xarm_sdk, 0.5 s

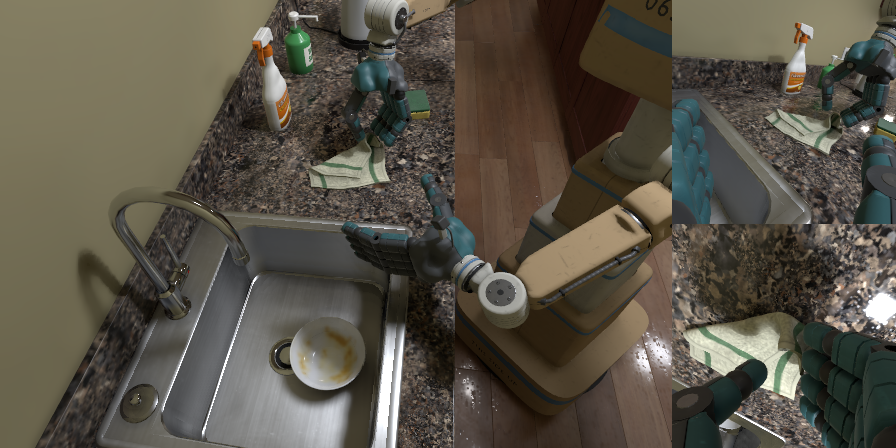R 439 -439 949, 25 10 -96, -93 28 -21, 34, tips 0 -31 180, 43 29 183, 14 29 183, -14 29 183, -43 29 183. L 595 -168 989, 0 -99 -11, -97 -2 23, 156, tips 0 97 180, 43 -93 183, 14 -93 183, -14 -93 183, -43 -93 183. Camera 974 258 1650, -32 -56 -77, -81 58 -8
right.set_servo_cartesian([439.0, -439.3, 949.0, -167.4, 9.2, -104.8])
right.set_gripper_position(187)
right.move_thumb(0.0, -31.1, 180.4)
right.move_index(42.7, 29.2, 183.4)
right.move_middle(14.2, 29.2, 183.4)
right.move_ring(-14.2, 29.2, 183.4)
right.move_little(-42.7, 29.2, 183.4)
left.set_servo_cartesian([594.5, -167.7, 989.5, 115.6, -75.5, -25.1])
left.set_gripper_position(850)
left.move_thumb(0.0, 96.6, 180.2)
left.move_index(42.7, -93.4, 183.4)
left.move_middle(14.2, -93.4, 183.4)
left.move_ring(-14.2, -93.4, 183.4)
left.move_little(-42.7, -93.4, 183.4)

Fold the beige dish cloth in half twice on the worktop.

right.set_servo_cartesian([454.4, -422.9, 951.4, -172.4, 9.3, -124.7])
right.set_gripper_position(219)
right.move_thumb(0.0, -35.4, 180.5)
right.move_index(42.7, 30.7, 183.5)
right.move_middle(14.2, 30.7, 183.5)
right.move_ring(-14.2, 30.7, 183.5)
right.move_little(-42.7, 30.7, 183.5)
left.set_servo_cartesian([594.6, -167.6, 989.4, 115.6, -75.5, -25.1])
